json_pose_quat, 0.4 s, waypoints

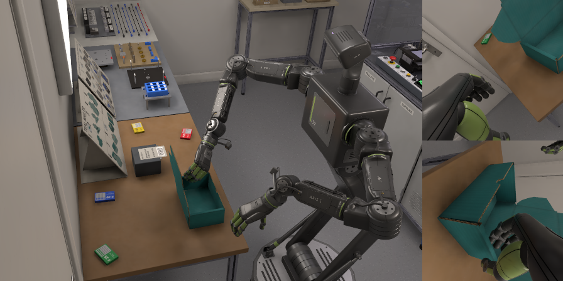R 559 -140 74, 68 -9 -73, 5 100 -7, 25, tips 15 27 124, 21 66 125, 4 67 125, -13 67 122, -27 69 109. L 450 243 152, -2 0 -100, -98 18 2, 72, tips 15 -3 125, 21 -90 125, 4 -90 125, -12 -91 122, -27 -93 108. Base. Camera 898 1187 1278, -24 -76 -60, -96 27 4
{"right": {"position": [0.559, -0.140, 0.074], "rotation": [0.367, 0.012, 0.929, -0.042], "gripper": 0.025, "thumb": [0.015, 0.027, 0.124], "index": [0.021, 0.066, 0.125], "middle": [0.004, 0.067, 0.125], "ring": [-0.013, 0.067, 0.122], "little": [-0.027, 0.069, 0.109]}, "left": {"position": [0.450, 0.243, 0.152], "rotation": [0.006, 0.641, -0.767, -0.006], "gripper": 0.072, "thumb": [0.015, -0.003, 0.125], "index": [0.021, -0.090, 0.125], "middle": [0.004, -0.090, 0.125], "ring": [-0.012, -0.091, 0.122], "little": [-0.027, -0.093, 0.108]}, "base": [0.000, 0.000, 0.000]}

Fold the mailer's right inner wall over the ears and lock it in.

{"right": {"position": [0.552, -0.140, 0.106], "rotation": [0.365, 0.013, 0.930, -0.042], "gripper": 0.012, "thumb": [0.015, 0.034, 0.124], "index": [0.021, 0.060, 0.125], "middle": [0.004, 0.060, 0.125], "ring": [-0.013, 0.057, 0.122], "little": [-0.027, 0.060, 0.110]}, "left": {"position": [0.450, 0.244, 0.152], "index": [0.021, -0.091, 0.125]}}
